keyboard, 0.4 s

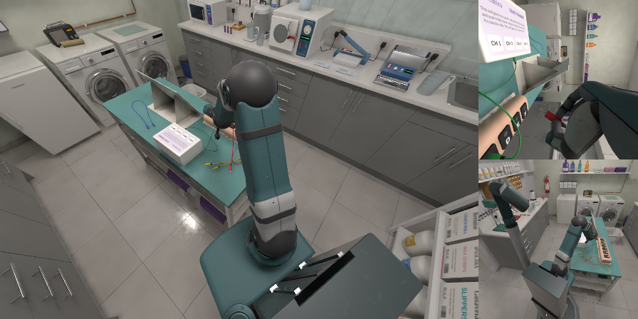R -117 566 722, 24 67 70, -84 -22 50, 0, tips 19 35 106, 19 55 107, 6 44 63. Base. Head -31 53. Camera 812, 0 80 60, 100 0 0

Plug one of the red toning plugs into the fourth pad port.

> d17 f10 w84 i13 q3 l14
